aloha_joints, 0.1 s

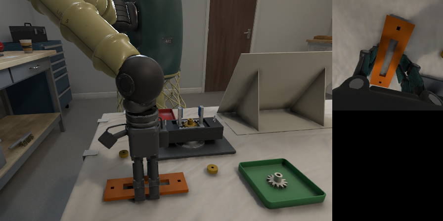R joints 113 46 36 89 -70 -55 -38, 795 -414 21, 0 0 -100, -93 38 0, 57. Torso joints 592. Base. Camera 1127 -552 334, -80 47 -37, 51 86 -1
[1.969, 0.798, 0.631, 1.556, -1.225, -0.958, -0.667, 0.51, 0.592, 0.000, 0.000, 0.000]

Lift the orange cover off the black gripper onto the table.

[1.963, 0.798, 0.633, 1.555, -1.228, -0.953, -0.663, 0.41, 0.591, 0.000, 0.000, 0.000]
